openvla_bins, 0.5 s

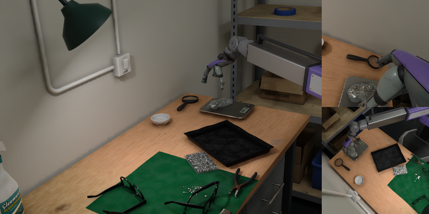R 238 -108 1874, -8 95 30, -60 -29 74, 93, tips 15 -11 122, 24 104 119, 6 105 123, -8 32 79, -18 32 70. Camera 792, -6 -92 -40

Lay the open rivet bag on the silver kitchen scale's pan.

127 128 128 128 128 128 255 128 128 128 128 128 128 128 128 128 128 128 128 128 128 128
